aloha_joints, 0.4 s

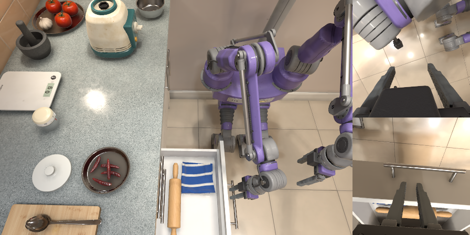R joints -14 33 126 -25 84 108, 463 -136 92, 0 -38 -93, 100 -1 0, 21. L joints -11 8 92 5 79 -94, 434 58 312, -4 -12 -99, -97 25 1, 70. Torso joints 96. Camera 679 -350 1090, -51 -3 -86, -3 100 -2
[-0.197, 0.135, 1.614, 0.079, 1.371, -1.644, 0.88, -0.243, 0.571, 2.202, -0.429, 1.464, 1.888, 0.27, 0.096]

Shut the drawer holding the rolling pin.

[-0.197, 0.136, 1.614, 0.079, 1.371, -1.644, 0.88, -0.225, 0.561, 2.211, -0.429, 1.452, 1.859, 0.27, 0.096]
